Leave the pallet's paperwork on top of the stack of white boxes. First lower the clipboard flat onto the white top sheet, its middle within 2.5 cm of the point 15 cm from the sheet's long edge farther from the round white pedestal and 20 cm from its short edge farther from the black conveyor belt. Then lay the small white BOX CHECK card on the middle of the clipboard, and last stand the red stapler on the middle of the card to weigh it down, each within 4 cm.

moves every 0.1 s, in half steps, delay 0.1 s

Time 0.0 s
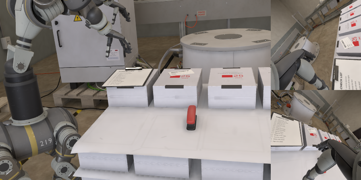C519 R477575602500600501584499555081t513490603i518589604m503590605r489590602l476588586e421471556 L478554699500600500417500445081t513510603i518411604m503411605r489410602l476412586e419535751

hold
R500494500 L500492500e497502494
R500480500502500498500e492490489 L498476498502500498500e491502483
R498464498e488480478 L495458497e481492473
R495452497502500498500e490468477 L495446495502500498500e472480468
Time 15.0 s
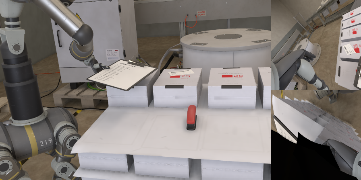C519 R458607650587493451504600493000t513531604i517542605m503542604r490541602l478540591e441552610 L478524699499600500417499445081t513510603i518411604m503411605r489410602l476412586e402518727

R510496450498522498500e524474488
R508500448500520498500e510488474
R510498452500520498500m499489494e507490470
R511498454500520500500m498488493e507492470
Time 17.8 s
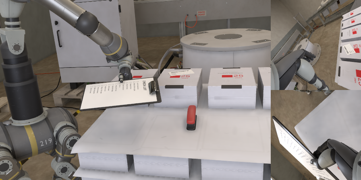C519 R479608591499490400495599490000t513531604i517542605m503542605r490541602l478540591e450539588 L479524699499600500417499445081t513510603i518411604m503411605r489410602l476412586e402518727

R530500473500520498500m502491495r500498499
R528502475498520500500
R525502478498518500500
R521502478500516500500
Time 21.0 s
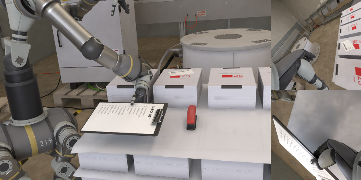C519 R488632581474494404492600496000t512531604i517542605m503542604r490541603l478540591e452566588 L479542699500600500417500445081t513510603i518411604m503411605r489410602l476412586e412540735

R500520498506500501500
R500518500506500501500
R500516502506500501500
R500514500506500499500
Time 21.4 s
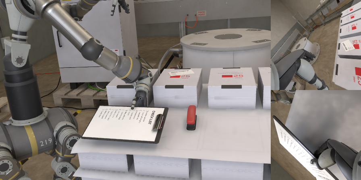C519 R488636581474500404492600503000t512531604i517542605m503542604r489541603l478540591e451566589 L479542699500600500417500445081t513510603i518411604m503411605r489410602l476412586e412540735

R500514500508502497500
R500514498507502495500
R500512500507500493500
R498512500505500493500
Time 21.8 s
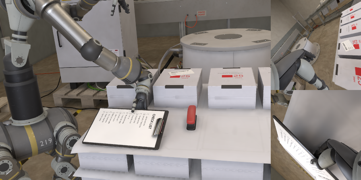C519 R488639581473507404494599509000t513531604i517542605m503542604r489541603l478540591e451567588 L479542699500600500417500445081t513510603i518411604m503411605r489410602l476412586e412540735

R498512500505500493500t501533481r501496499
R500510500507500493500
R500508498509500492500
R498508498507500495500r501495498
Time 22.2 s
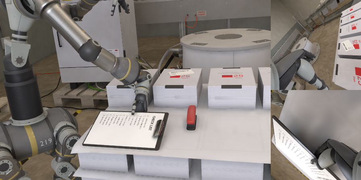C519 R488642581474513404499599514000t512531604i517542605m503542604r489541603l478540591e450567586 L479542699500600500417500445081t513510603i518411604m503411605r489410602l476412586e412540735

R500508500507500495500
R500508500509502494500r502494497
R500506498509502494500
R500506498507500495500
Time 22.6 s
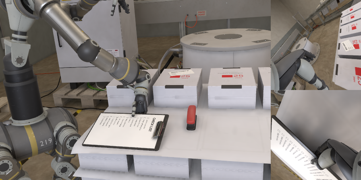C519 R488644581474520406503598520000t512531604i517542605m503542604r489541604l477541591e448566583 L479542699500600500417500445081t513510603i518411604m503411605r489410602l476412586e412540735

R500504500505500495500
R500502500505502495500
R500502498
R500502498502500498500
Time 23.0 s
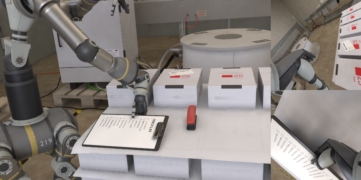C519 R488645581474525407506597524000t511531604i517542605m503542604r490542604l477542592e447566581 L479542699500600500417500445081t513510603i518411604m503411605r489410602l476412586e412540735

hold
Rt503532482i498483491l500497499
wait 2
R500498502502500498500
Rt502525489i498487494m501492495r500495498l501498499
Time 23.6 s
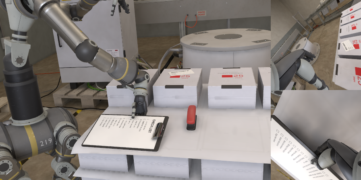C519 R488645581474526407506597525000t512531604i518541605m503542604r490542604l477542592e447566581 L479542699500600500417500445081t513510603i518411604m503411605r489410602l476412586e412540735

R500498500504500497500t500509497i499496498m500497498r500498499l500499500
R500498500508500497500t499500500i500501500m499500500r501500500l500501500
R500496498510500496500t500500499m499501500r501501500
R497496496508500497500
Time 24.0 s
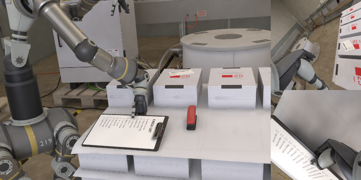C519 R488645581475529408507596528000t512530604i518542605m503542605r489542604l477543592e447565579 L479542699500600500417500445081t513510603i518411604m503411605r489410602l476412586e412540735

R497496494508500497500
R499496496510502498500t500499500i500502500m500502500r500502500l500501499
R499496494510502498500t500495500i500510500m500508500r500508499l500505500
R499498496510500496500t500497501i500508500m500506500r500506499
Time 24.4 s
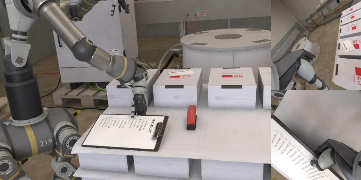C519 R488645580475535410509594534003t512528603i518544605m503544605r490544604l477544592e446563575 L479542699500600500417500445081t513510603i518411604m503411605r489410602l476412586e412540735

R497498496510500496500t500495501i500508500m500507500r500509500l499511500
R499496494510500496500t501498500i500503500r500506499l500507499
R499496494512500498500t501495500i500505500m500506500r500507499l501510498
R499498494512500498500t501498500i499502500m501503500r500502499l501508498
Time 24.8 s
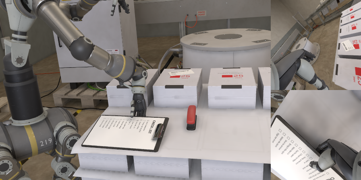C519 R487644579476542413511591541017t512524604i518553605m503552605r490553603l477555592e444561571 L479542699500600500417500445081t513510603i518411604m503411605r489410602l476412586e412540735

R499498496510500496500t500495500i499504500m501506500r500504500l501510498
R499500496510500496500t500498500l500502500
R499500494512500496500t500495500i500506500m500506500r499506500l499501501
R499500494512500496500t500497500i500504500m500502500r499503500l499497502
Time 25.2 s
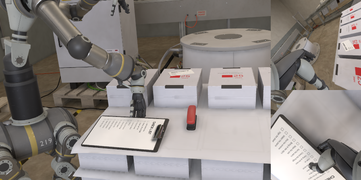C519 R487644578477549416513587548026t512520604i517558605m504559605r490559602l478565590e443559567 L479542699500600500417500445081t513510603i518411604m503411605r489410602l476412586e412540735

R499498496512500498500t500494500i500507500m500504500r500505499l499501501
R499498496512500498500t500497500i500502500m500501500r500502500l500500501
R497500494512500496500t500494500i500504500m500504500r500504500l500503500
R497500494513500496500t500497500i500501500m500502500r500502500l500503500
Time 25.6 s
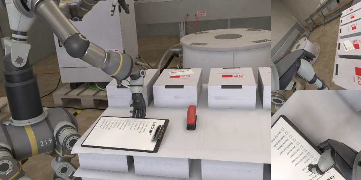C519 R487644578478557421514582555036t512515604i517564605m504563605r489563602l477565592e442556564 L479542699500600500417500445081t513510603i518411604m503411605r489410602l476412586e412540735

R499498494513500496500t500494500i500504500m500505500r500505500l501504500
R499500494512500496500t500498500i500501500m500502500r500502500l500503500
R499502496512502496500t500495500i500504500m500505500r500505500l501503500
R499502496510502498500t500498500i500502500m500502500r500502500l500503500
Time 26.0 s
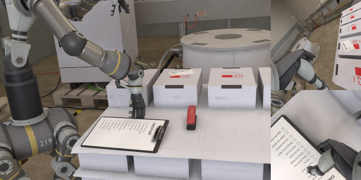C519 R487644577480565426517576562045t512510604i517567605m504567605r489568602l477571592e440554560 L479542699500600500417500445081t513510603i518411604m503411605r489410602l476412586e412540735

R499500496508500499500t500495500i500505500m500505500r500505500l500506499
R497500496506500499500i500506500m500504500r500504500l499506499
Rt500498500l500502500
Rl500498501
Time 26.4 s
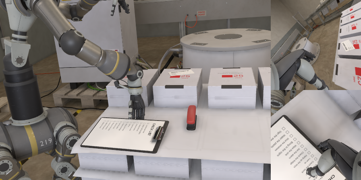C519 R487645576480569431518572567054t512506604i518573605m504571605r489572602l477577591e439552558 L479542699500600500417500445081t513510603i518411604m503411605r489410602l476412586e412540735

R500500500
hold
Ri500498500
hold
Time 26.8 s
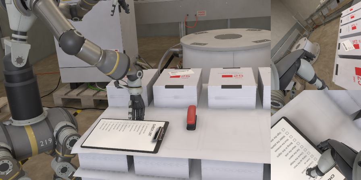C519 R487645576480569431518572567057t512505604i518576605m503573605r489573602l477576591e439552558 L479542699500600500417500445081t513510603i518411604m503411605r489410602l476412586e412540735

Ri500498500
R500500502i500498500l500498500
R503498504
R503498508
R506498509l500497501
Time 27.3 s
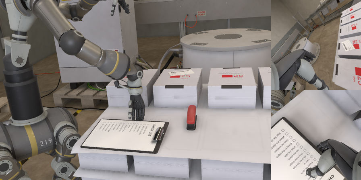C519 R487645576480569431518572567056t512505604i518573605m503573605r489573602l477575591e439552558 L479542699500600500417500445081t513510603i518411604m503411605r489410602l476412586e412540735

R506498511l500499501
R508498511
R506500511l500502500
R504502510
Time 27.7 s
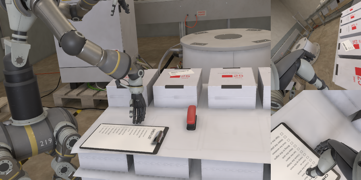C519 R488644579480569431518572567056t512505604i518573605m503573605r489574602l477573592e440553560 L479542699500600500417500445081t513510603i518411604m503411605r489410602l476412586e412540735

R503502508
R505500503
R502500502
hold
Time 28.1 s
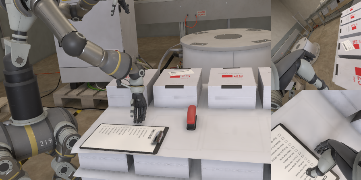C519 R489645580480569431518572567055t512505604i518573605m503573605r489574602l477574592e440554561 L479542699500600500417500445081t513510603i518411604m503411605r489410602l476412586e412540735

hold
R497500496506500497500
R495500493510500496500
R490500487515500495500
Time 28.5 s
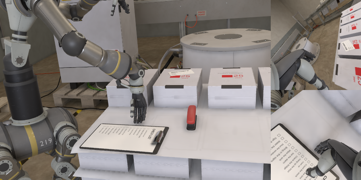C519 R489645580481571433519570569055t512505604i518573605m503573605r489574602l477574592e440554560 L479542699500600500417500445081t513510603i518411604m503411605r489410602l476412586e412540735

R487498484521500494500
R487498480525500494500
R488498478527500493500
R488498478529500493500
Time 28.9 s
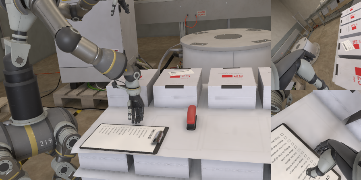C519 R486645577484582445521557579055t512505604i518573605m503573605r489574602l477574592e437549554 L479542699500600500417500445081t513510603i518411604m503411605r489410602l476412586e412540735

R490498479531500491500
R492502479531500491500
R490504477529500491500
R490502477529500493500
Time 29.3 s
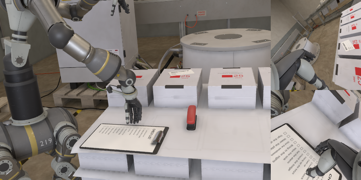C519 R484645573490593464524537590055t512505604i518573605m503573605r489574602l477574592e432544549 L479542699500600500417500445081t513510603i518411604m503411605r489410602l476412586e412540735

R492502477529500493500
R494506479529500491500
R495514481529500491500
R495516485527500493500
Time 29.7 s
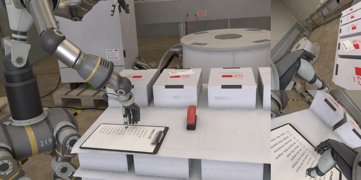C519 R483646569496599485526516595055t512505604i518573605m503573605r489574602l477574592e424548547 L479542699500600500417500445081t513510603i518411604m503411605r489410602l476412586e412540735

R496516488523500494500
R498514490517500495500
R499512492512500496500
hold
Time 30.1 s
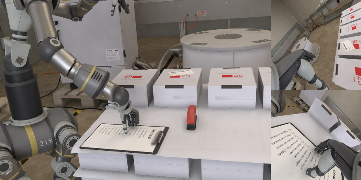C519 R482649567500600501527499596055t512505604i518573605m503573605r489574602l477574592e419557551 L479542699500600500417500445081t513510603i518411604m503411605r489410602l476412586e412540735

hold
hold
R500502500
R500504500
R498506500
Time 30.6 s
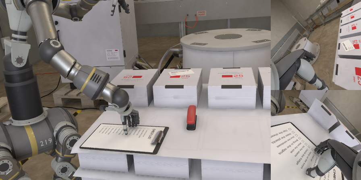C519 R482650567500600502527498596055t512505604i518573605m503573605r489574602l477574592e420558552 L479542699500600500417500445081t513510603i518411604m503411605r489410602l476412586e412540735

R498508500
R500508500
Rt501501500
hold
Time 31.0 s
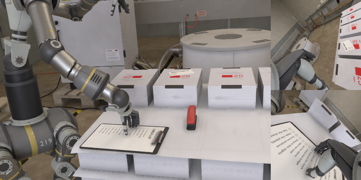C519 R483650567500600501527499596056t512504604i518573605m504573605r489574602l477574592e420558553 L478542699500600500417500445081t513510603i518411604m503411605r489410602l476412586e412540735

R498508500t501502501
R501506504
R504500501t500502501m500500501r500499500l500501500
R500504500t500502500
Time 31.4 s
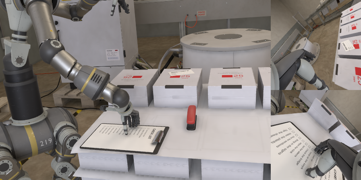C519 R483650567500600501527499596056t513505604i518573605m504573605r489574602l477574592e420558552 L478542699500600500417500445081t513510603i518411604m503411605r489410602l476412586e412540735

hold
hold
L500500500
hold
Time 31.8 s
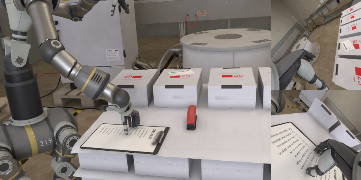C519 R483650567500600502527498596054t513506604i518573605m504572605r489573602l477575592e420558553 L479542699500600500417500445081t513510603i518411604m503411605r489410602l476412586e412540735

Rt500499500r500501500
R500500500 L500500500
Rm500501500
hold
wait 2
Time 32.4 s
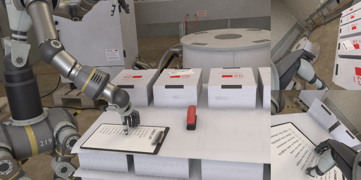C519 R483650567500600502527498596055t513506604i518573605m504573606r489574602l477575592e420558553 L479542699500600500417500445081t513510603i518411604m503411605r489410602l476412586e412540735

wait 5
R500502500
hold
hold
hold
hold
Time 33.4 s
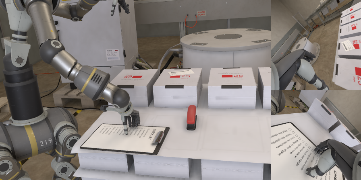C519 R483650567500600502527498596055t513506604i518573605m504573605r489574602l477575592e420558553 L479542699500600500417500445081t513510603i518411604m503411605r489410602l476412586e412540735

R500504500
hold
hold
hold
hold
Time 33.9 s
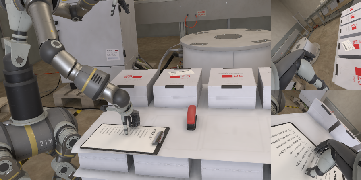C519 R483650567500600502527498596056t513505604i518573605m504573605r489574602l477575592e420558553 L478542699500600500417500445081t513510603i518411604m503411605r489410602l476412586e412540735

hold
hold
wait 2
R500504502
R501504504
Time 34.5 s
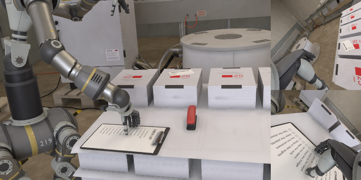C519 R483650567500600502527498596056t513505604i518573605m504573605r489574602l477575592e420559553 L478542699500600500417500445081t513510603i518411604m503411605r489410602l476412586e412540735

R501504504
R503504504
R503506506
R503504508
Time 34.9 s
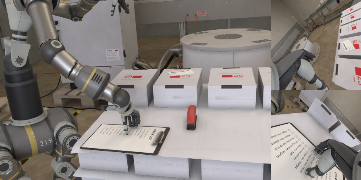C519 R483650568500600502527498596056t513505604i518573605m504573605r489574602l477575592e420559553 L479542699500600500417500445081t513510603i518411604m503411605r489410602l476412586e412540735

R501504508
R503504508
R503504508
R503504508
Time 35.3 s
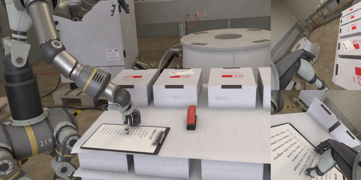C519 R484650569500600502527498596056t513504604i518573605m504573605r489574602l477575592e420559553 L478542699500600500417500445081t513510603i518411604m503411605r489410602l476412586e412540735

R503504506
R503504506
R501504506
R501504506
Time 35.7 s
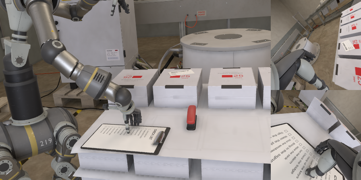C519 R485650571500600502527498596056t513504604i518573605m504573605r489574602l477575592e421559554 L478542699500600500417500445081t513510603i518411604m503411605r489410602l476412586e412540735

R500502498
hold
hold
hold
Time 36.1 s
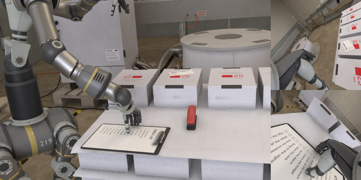C519 R485650570500600502527498596056t513505604i518573605m504574605r489574602l477575592e421559553 L478542699500600500417500445081t513510603i518411604m503411605r489410602l476412586e412540735

hold
hold
hold
hold
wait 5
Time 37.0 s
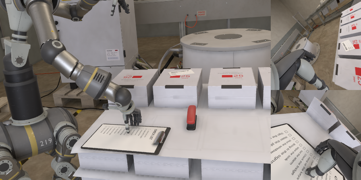C519 R485650570500600502527498596056t513505604i518573605m504574605r489574602l477575592e421559553 L479542699500600500417500445081t513510603i518411604m503411605r489410602l476412586e412540735

hold
hold
R500502500498500502500
R500500500497500505500
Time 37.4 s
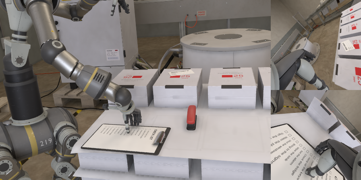C519 R485650570500600502527498596056t513505604i518573605m504573605r489574602l477575592e421559553 L478542699500600500417500445081t513510603i518411604m503411605r489410602l476412586e412540735

R502500502493500505500
R502498502491500508500
R500496502490500512500
R502494502488500514500
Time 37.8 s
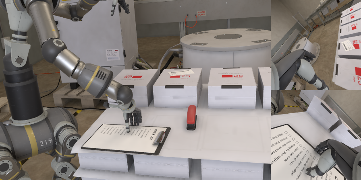C519 R485650571496600497527503596055t513505604i518573605m504573605r489574602l477575592e422557553 L478542699500600500417500445081t513510603i518411604m503411605r489410602l476412586e412540735

R504496501488500512500
R504496501488500512500
R502498502488502512500
R502498502488502512500
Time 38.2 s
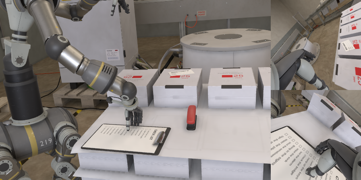C519 R485649571487599489526514596055t513505604i518573605m504573605r489574602l477575592e427554552 L479542699500600500417500445081t513510603i518411604m503411605r489410602l476412586e412540735

R502500502488502512500
R502500502490502512500
R500500500493502507500
R498502500495502505500
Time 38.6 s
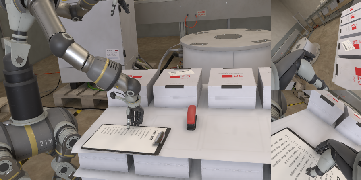C519 R485648571479596481526524594054t513505604i518573605m504572605r489573602l477575592e431553553 L479542699500600500417500445081t513510603i518411604m503411605r489410602l476412586e412540735

R498502500
hold
hold
Rm499502500
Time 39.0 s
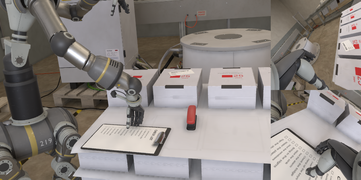C519 R485648571477595479526526593055t513505604i518573605m504572605r489573602l477575592e431552553 L479542699500600500417500445081t513510603i518411604m503411605r489410602l476412586e412540735

hold
hold
Rm500502501
hold
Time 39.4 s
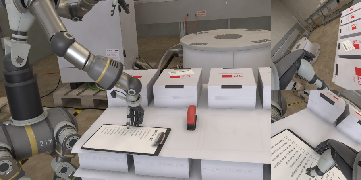C519 R485648571477595480526526593055t513505604i518573605m503572605r489573602l477575592e431552553 L479542699500600500417500445081t513510603i518411604m503411605r489410602l476412586e412540735

R500504502
R501506504
hold
R500502498m500504501
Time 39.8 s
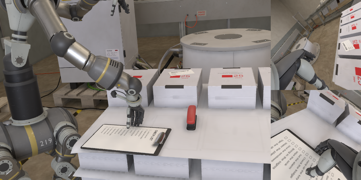C519 R485648571477595480526526593054t513505604i518573605m503570604r490573602l477575592e431553554 L478542699500600500417500445081t513510603i518411604m503411605r489410602l476412586e412540735

R500504498
hold
hold
hold
